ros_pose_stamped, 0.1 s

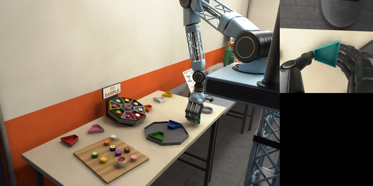R 388 -196 56, 0 3 -100, -2 100 3, 70, tips 0 -48 176, 30 45 178, 0 45 178, -30 44 178. Camera -190 1100 717, 59 -73 -34, -77 -64 1
pose: {position: {x: 0.3876, y: -0.1961, z: 0.0563}, orientation: {x: 0.010, y: -1.000, z: -0.013, w: 0.001}}
gripper: {position: 0.0700}
thumb: {thumb_x: 0.0000, thumb_y: -0.0485, thumb_z: 0.1756}
index: {index_x: 0.0303, index_y: 0.0451, index_z: 0.1782}
middle: {middle_x: 0.0000, middle_y: 0.0448, middle_z: 0.1778}
ring: {ring_x: -0.0303, ring_y: 0.0445, ring_z: 0.1779}

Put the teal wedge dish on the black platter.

pose: {position: {x: 0.3932, y: -0.1862, z: 0.0775}, orientation: {x: -0.021, y: -1.000, z: -0.014, w: 0.000}}
gripper: {position: 0.0550}
thumb: {thumb_x: 0.0000, thumb_y: -0.0366, thumb_z: 0.1739}
index: {index_x: 0.0303, index_y: 0.0377, index_z: 0.1773}
middle: {middle_x: 0.0000, middle_y: 0.0374, middle_z: 0.1770}
ring: {ring_x: -0.0303, ring_y: 0.0370, ring_z: 0.1770}
